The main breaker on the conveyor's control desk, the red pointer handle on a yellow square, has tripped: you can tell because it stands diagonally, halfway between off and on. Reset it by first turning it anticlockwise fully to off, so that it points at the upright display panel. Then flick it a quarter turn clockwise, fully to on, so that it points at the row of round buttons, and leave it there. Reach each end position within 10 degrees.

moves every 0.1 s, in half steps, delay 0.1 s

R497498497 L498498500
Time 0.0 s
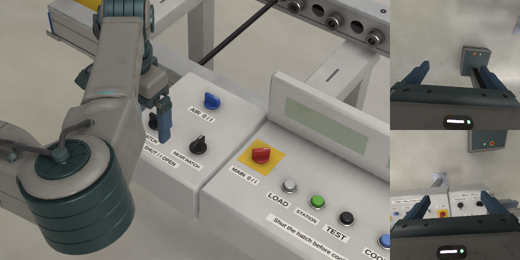C546 R471697442500600500421500562110e467630353 L321693580500600500579500439110e261579545

R499502498 L498502500
R499510498e500508502 L498510500e504512501
R499524498e500522502 L496526499e502528500
R497540497e500538502 L496542499e500544500
R497554497e501552502 L496556499e503554503
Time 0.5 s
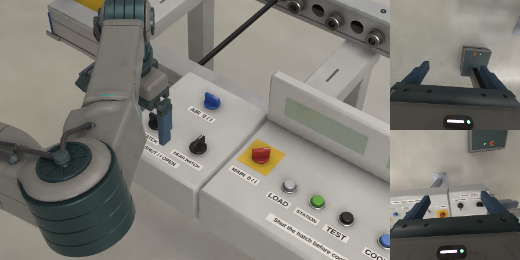C546 R471701442500600500421500562110e467634353 L321696580500600500579500439110e261582545

R497564497e504562501 L499564498e504560507
R499562498e502560500 L499562498e505560505
R499562498e501560502 L499562498e505560505
R499558498e500554502 L498558500e503558503
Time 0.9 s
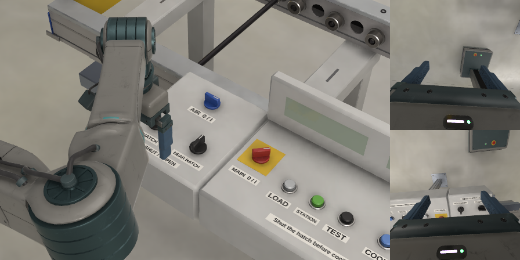C546 R471710442500600500421500561110e467644353 L321706580500600500579500439110e262592545

R497556497e500554502 L496556499e503558503
R497554497e500552502 L496554499e504556501
R497552497e500552502 L496554499e502556500
R499552498e500550502 L498554500e502556500
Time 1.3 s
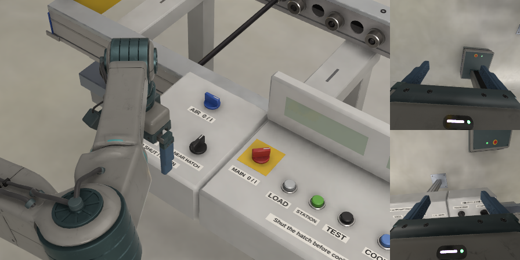C546 R471720442500600500421500562110e467653353 L321715580500600500579500439110e262601546

R499554498e500552502 L499554498e502556500
R499554498e500550502 L499554498e502556500
R497554497e500552502 L499554498e502556500
R497552497e500552502 L496554499e502556500
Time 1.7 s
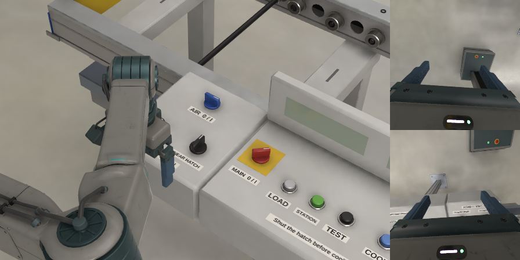C546 R471729442500600500421500562110e467662353 L321724580500600500579500439110e262610546

R497548497e498546501 L496548499e500554498
R499538498e496536501 L496538499e500548494
R499522498 L498524500e500532494
hold
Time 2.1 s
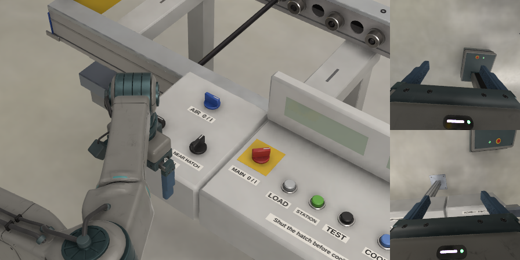C546 R471737442500600500421500562110e467670353 L321732580500600500579500439110e261618545

hold
hold
R498500500500506500497
R500500500500512500493
